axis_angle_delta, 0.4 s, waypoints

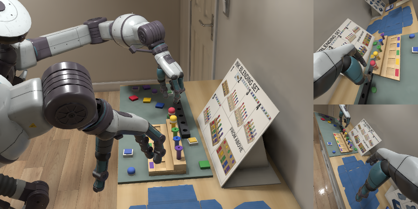R 499 -637 291, 0 0 -100, 87 50 0, 119, tips 21 -14 152, 30 130 154, 6 130 155. L 744 -59 142, 2 -2 -100, -50 86 -3, 19, tips 21 -30 154, 23 -86 155, 9 -54 93. Base. Camera 443 -1235 763, 18 86 -48, 98 -22 -3

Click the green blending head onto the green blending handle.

right position: 0.0 0.0 0.0; rotation: -0.55 0.83 0.03 0.1; thumb: 0.0 0.0 0.0; index: 0.0 0.0 0.0
left position: 0.9 5.0 -5.8; rotation: 0.01 0.02 -1.00 13.4; gripper: 1.9; thumb: 0.0 0.0 0.0; index: 0.0 0.0 0.0; middle: -0.1 0.0 0.0
base: 0.0 0.0 0.0
